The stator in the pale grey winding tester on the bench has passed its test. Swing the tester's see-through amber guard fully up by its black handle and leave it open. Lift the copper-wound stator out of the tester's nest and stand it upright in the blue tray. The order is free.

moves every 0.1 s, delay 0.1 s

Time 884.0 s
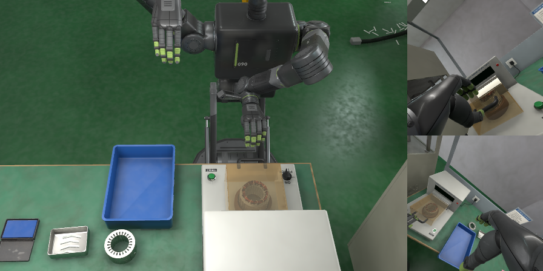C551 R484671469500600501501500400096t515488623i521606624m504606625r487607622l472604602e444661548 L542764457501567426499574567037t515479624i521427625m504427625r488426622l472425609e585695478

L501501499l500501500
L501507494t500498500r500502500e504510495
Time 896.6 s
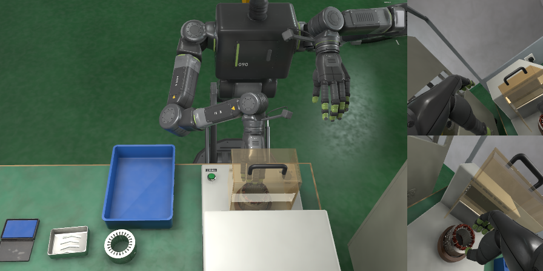C551 R545760418500599490501490401046t515516624i521577625m504578625r488578622l472580609e482755475 L580689429500591458499542591096t515512623i521396625m504394625r487393621l472397603e651674504

R498512465503500499500e502487495
R499512472502500500500e500486495
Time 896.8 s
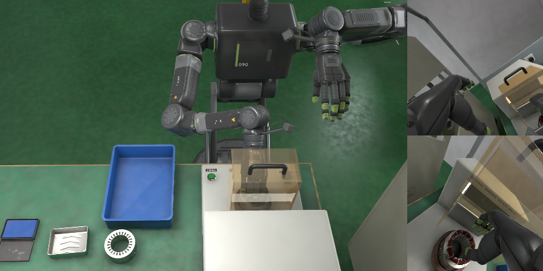C551 R545763412500600492501492400046t515516624i521577625m504578625r488578622l472580609e483755475 L580689429500591458499542591096t515512623i521396625m504394625r487393621l472397603e651674504

R499518483e500498500
R500526493r500499500l500499500
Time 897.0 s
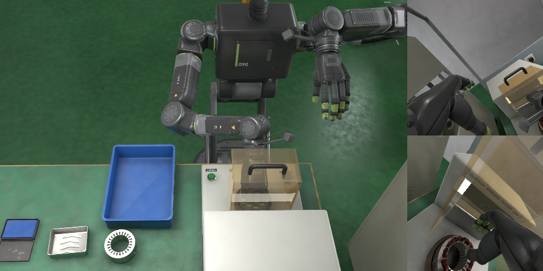C551 R545766406500600494501494400045t515516624i521577625m504575625r488578622l472580609e483751474 L580689429500591458499542591096t515512623i521396625m504394625r487393621l472397603e651674504

R498531496t500501500i500499500m500502500
R497532496t500502500i500498500m500498500r500497500l500498500
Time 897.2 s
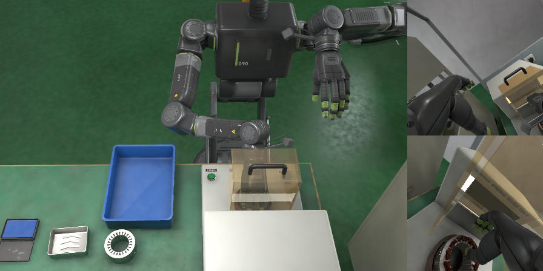C551 R545771406500600492501492400044t515516624i521577625m504573625r488578622l472579609e483753475 L580689430500591458499542591096t515512623i521396625m504394625r487393621l472397603e651674504

R497529496t500505500i500496500r500495500l500495500
R498524496i500496500m500497500r500495500 L499500498
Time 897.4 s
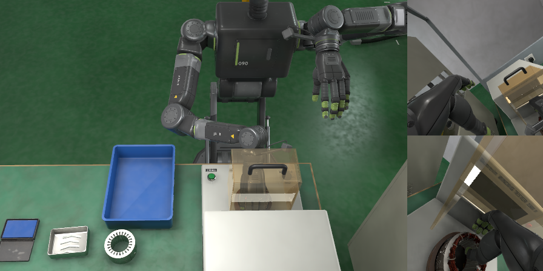C551 R544780405500600492501492400041t515518624i521575625m504572625r488575622l472577609e482758477 L580689429500591458499542591096t515512623i521396625m504394625r487393621l472396603e651674504

R500514500t500504500i500496500m500496500r500495500l500495500
R500505503t500504500i500496500m500496500r500495500l500495500
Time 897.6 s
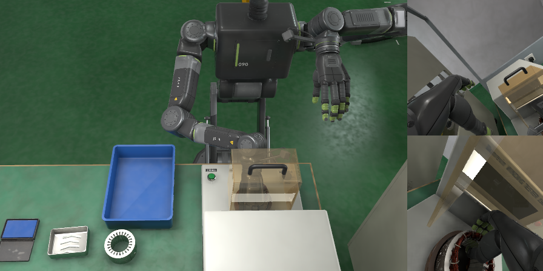C551 R544784404500600493501493400035t515521624i521573625m504569625r488572622l472574609e482760477 L580690428500591458499542591096t515512623i521396625m504394625r487393621l472396603e651674504

Ri500496500r500496500
Rt500504500i500496500
